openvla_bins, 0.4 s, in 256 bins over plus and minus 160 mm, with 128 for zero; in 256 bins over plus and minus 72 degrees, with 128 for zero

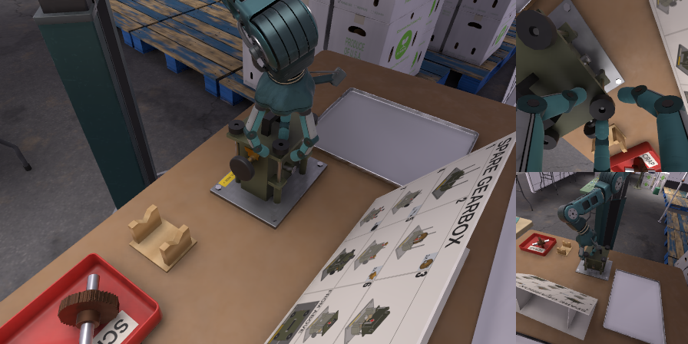R 41 -48 629, -1 71 70, -19 69 -70, 45, tips 0 -31 152, 27 16 152, -27 15 152. Base. Camera 571, 1 -71 -70

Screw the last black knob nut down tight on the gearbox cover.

128 128 128 128 128 128 47 128 133 128 124 125 127 134 125 127 128 128 128
